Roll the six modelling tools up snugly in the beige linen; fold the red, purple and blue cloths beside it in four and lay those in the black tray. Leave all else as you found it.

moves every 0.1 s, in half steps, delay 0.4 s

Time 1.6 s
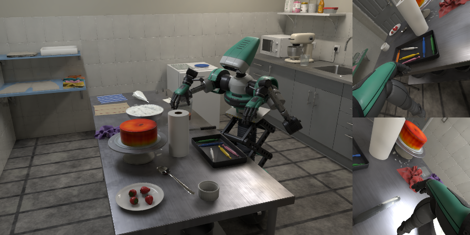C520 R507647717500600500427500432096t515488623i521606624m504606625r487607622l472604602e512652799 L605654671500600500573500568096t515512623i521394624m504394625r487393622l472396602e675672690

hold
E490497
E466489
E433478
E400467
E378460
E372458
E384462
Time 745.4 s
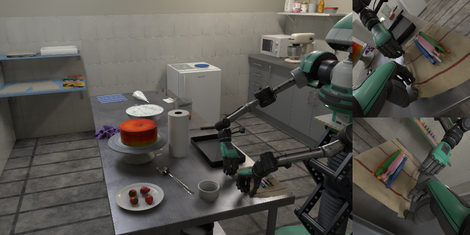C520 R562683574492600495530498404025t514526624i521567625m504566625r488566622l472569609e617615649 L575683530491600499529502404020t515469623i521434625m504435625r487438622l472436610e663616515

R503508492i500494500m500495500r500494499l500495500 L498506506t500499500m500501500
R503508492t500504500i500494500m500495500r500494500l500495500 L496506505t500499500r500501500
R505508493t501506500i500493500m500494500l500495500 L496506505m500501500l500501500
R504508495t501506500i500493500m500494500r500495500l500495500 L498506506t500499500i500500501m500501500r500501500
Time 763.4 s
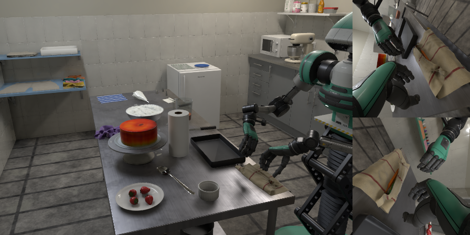C520 R576665583459590484531498405040t515519624i521575625m504574625r487575622l472577609e643636672 L595665536459590483541502409040t515481625i521426626m504426625r487425622l472423609e702625492

R459514490511502468500 L462512480513498469500
R462514489511500468500 L464512483513500469500
R469512491511500474500 L470512488511500474500
R479508493508500482500 L480508491507498481500
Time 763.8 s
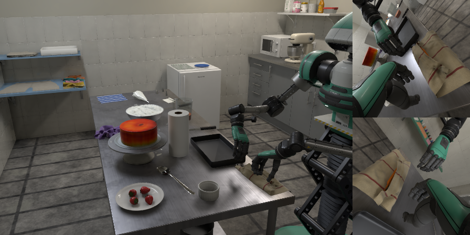C520 R569667581479597492531499405040t515519624i521575625m504574625r487575622l472577609e631631659 L589667533479597492542501409040t515481625i521426626m504426625r487425622l472423609e687623497

R490504499 L491504495503498491500
R498500499501502498500
hold
hold
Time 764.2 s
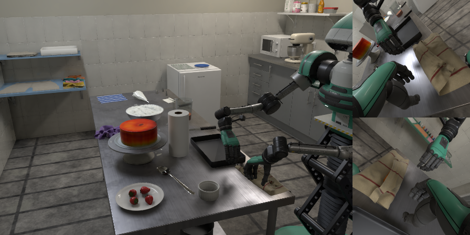C520 R563670579500600500531500405040t515519624i521575625m504574625r487575622l472577609e623622646 L583670530499600500543500409040t515481625i521426626m504426625r487425622l472423609e674619503

R504498499500506500500t500502500i500498500m500497500r500497500l500497500
R508496496498514499500t500504500i500496500m500495500r500495500l500495500
R515494495496524501500i500496500r500495500l500495500
R519492494493530502500t500503500i500496500m500497500
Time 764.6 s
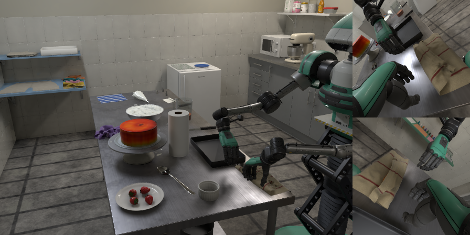C520 R563670579500600500530500405040t515519624i521575625m504574625r487575622l472577609e622621646 L583670530499600500543500410040t515481625i521426626m504426625r487425622l472423609e673619504

R521490495491532501500t500501500i500499500m500499500
R522490493492534499500t501505500i500498500m500498500
R522492493494534500500t500498500i500501500m501500500
R522492493494534500500t500503500i500498500m500499500
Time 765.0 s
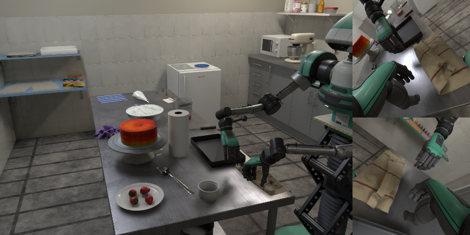C520 R566669578499600496512497401031t515523624i521570625m504569625r487570622l472572609e626627651 L583670530499600500543500410040t515481625i521426626m504426625r487425622l472423609e673619504

R522492491492534499500t500500501i500499500m500501500
R520492490491534501500i500499500
R520494492493532502500
R522496493493532502500
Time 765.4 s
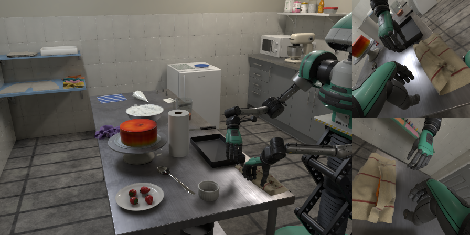C520 R570667576498600492490492401030t515524624i521570625m504568625r487569622l472572609e634633657 L583670530499600500543500410040t515481625i521426626m504426625r487425622l472423609e673619504

R522498491492534504500
R523502489492534506500
R523504489491532507500
R522504491493532508500
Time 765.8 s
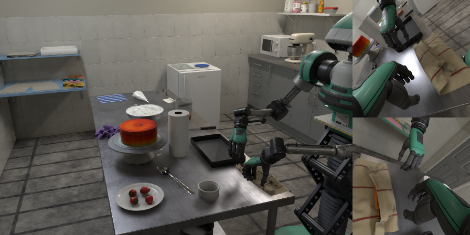C520 R574666574494599488467486407029t515525625i521568625m504569625r487569622l472572609e641638660 L583670530499600500543500410040t515481625i521426626m504426625r487425622l472423609e673619504

R523502489493532508500
R524502487493532508500
R524504487491532507500
R523506489491532507500e559520476
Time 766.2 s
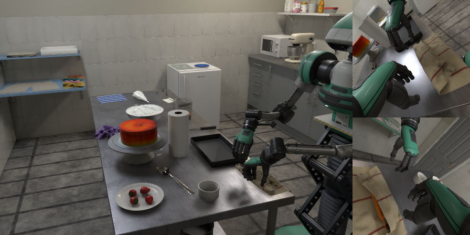C520 R579667572486598484446479418029t515525625i521568625m504569625r487569622l472572609e652644661 L583670530499600500543500410040t515481625i521426626m504426625r487425622l472423609e673619504

R523504489493532508500e551516482
R524502487493532508500e541510485
R522502486493532508500e538508483
R521504488493532508500e536506483
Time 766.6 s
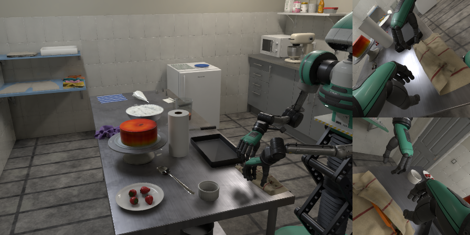C520 R583667569476595482428470437029t515525625i521568625m504569625r487569622l472572609e664648657 L583670530499600500543500410040t515481625i521426626m504426625r487425622l472423609e673619504

R518508491495526507500e528504486
R510510495496518505500e518502491
R505516498e506500500
R503520499499502502500e495500509
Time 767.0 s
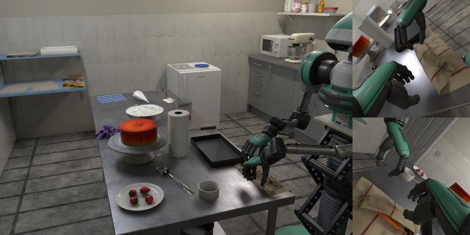C520 R587668567468593483419464454029t515525625i521568625m504569625r487569622l472572609e672650653 L583670530499600500543500410040t515481625i521426626m504426625r487425622l472423609e673619504

R502516501e487498514
R502512501e487498512
Re491498507
R500502500
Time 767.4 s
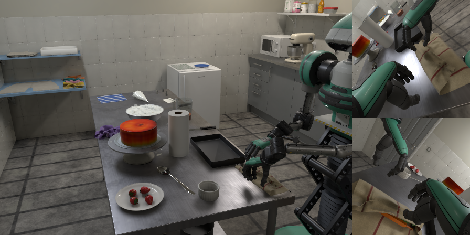C520 R589671566464592484416461462029t515525625i521568625m504569625r487569622l472572609e674650653 L583670530499600500543500410040t515481625i521426626m504426625r487425622l472423609e673619504

hold
hold
R500504500e494498504
R502508501501502498500e488498509
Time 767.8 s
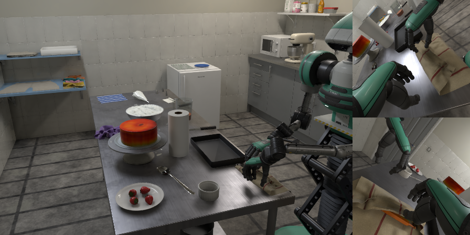C520 R589672566464592484416461462029t515525625i521568625m504569625r487569622l472572609e672650655 L583670530499600500543500410040t515481625i521426626m504426625r487425622l472423609e673619504

R501508503e486498510
R500508500e486498510
R500506500
R499508502
R503508503
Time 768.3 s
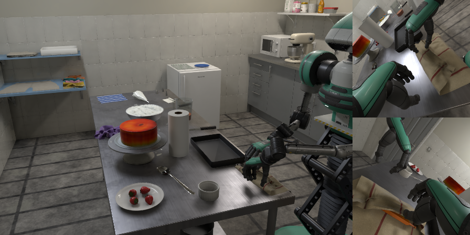C520 R589674566465592485416461462029t515525625i521568625m504569625r487569622l472572609e670650656 L583670530499600500543500410040t515481625i521426626m504426625r487425622l472423609e673619504

R504508501
R504506501
R504506501
R504506501
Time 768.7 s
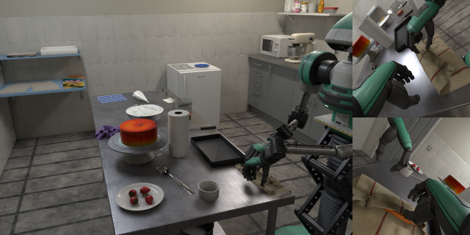C520 R589675566465592485416461462029t515525625i521568625m504569625r487569622l472572609e669650657 L583670530499600500543500410040t515481625i521426626m504426625r487425622l472423609e673619504

R502506501
R502504501
hold
hold
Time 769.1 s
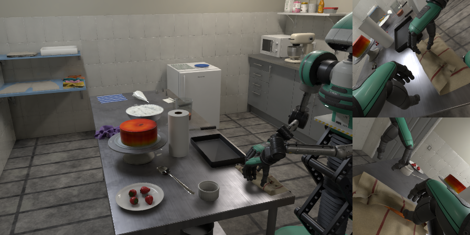C520 R590677567465592485416461462029t515525625i521568625m504569625r487569622l472572609e670650657 L583670530499600500543500410040t515481625i521426626m504426625r487425622l472423609e673619504

hold
R502500501496500505500t500503499r500496500l500496500
R506500502494500511500t500507499i500498500m500499500r500494500l500494500
R508502503493500513500t500502500i500499500m500498500r500498500l500498500
